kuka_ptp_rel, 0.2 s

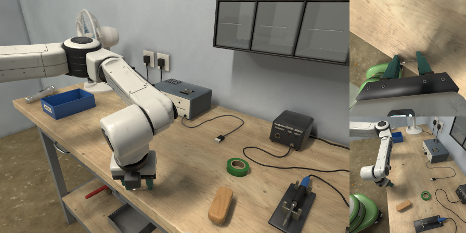R joints 55 90 100 94 -77 -99 33, 310 -474 899, 39 -2 -92, -4 -100 0, 45. Torso joints 381. Camera -137 -534 1312, 89 -6 -45, -6 -100 0

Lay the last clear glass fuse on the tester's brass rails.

PTP_REL {A1 0.03, A2 -0.18, A3 0.02, A4 -0.17, A5 0.19, A6 0.03, A7 0.11}
